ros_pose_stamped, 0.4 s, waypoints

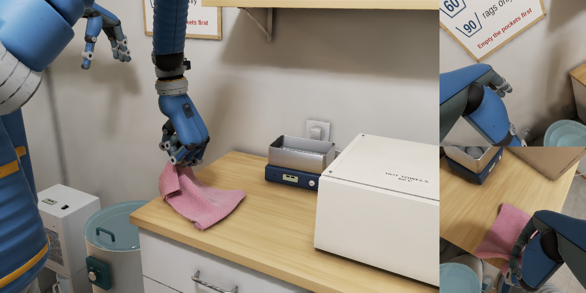R 566 -199 124, 0 52 -85, 0 -85 -52, 0, tips 30 62 176, 33 89 177, 11 72 101, -19 69 90. L 704 192 373, 0 0 -100, -100 0 0, 154, tips 26 17 196, 37 -167 198, 7 -168 200, -22 -169 194. Camera -318 -928 600, 79 50 -36, 53 -85 -1
right_pose: {position: {x: 0.5664, y: -0.1993, z: 0.1240}, orientation: {x: -0.963, y: 0.002, z: -0.002, w: 0.269}}
right_gripper: {position: 0.0000}
right_thumb: {thumb_x: 0.0304, thumb_y: 0.0618, thumb_z: 0.1757}
right_index: {index_x: 0.0332, index_y: 0.0893, index_z: 0.1771}
right_middle: {middle_x: 0.0111, middle_y: 0.0717, middle_z: 0.1013}
right_ring: {ring_x: -0.0185, ring_y: 0.0685, ring_z: 0.0903}
left_pose: {position: {x: 0.7045, y: 0.1922, z: 0.3726}, orientation: {x: 0.707, y: -0.707, z: -0.001, w: 0.001}}
left_gripper: {position: 0.1536}
left_thumb: {thumb_x: 0.0264, thumb_y: 0.0173, thumb_z: 0.1964}
left_index: {index_x: 0.0371, index_y: -0.1671, index_z: 0.1985}
left_middle: {middle_x: 0.0071, middle_y: -0.1677, middle_z: 0.1996}
left_ring: {ring_x: -0.0221, ring_y: -0.1686, ring_z: 0.1937}

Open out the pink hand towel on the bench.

right_pose: {position: {x: 0.5664, y: -0.1994, z: 0.1241}, orientation: {x: -0.963, y: 0.002, z: -0.002, w: 0.270}}
right_thumb: {thumb_x: 0.0308, thumb_y: 0.0706, thumb_z: 0.1717}
right_index: {index_x: 0.0340, index_y: 0.0826, index_z: 0.1738}
right_middle: {middle_x: 0.0111, middle_y: 0.0717, middle_z: 0.1012}
right_ring: {ring_x: -0.0185, ring_y: 0.0686, ring_z: 0.0902}
left_pose: {position: {x: 0.7044, y: 0.1921, z: 0.3726}, orientation: {x: 0.707, y: -0.707, z: -0.001, w: 0.000}}
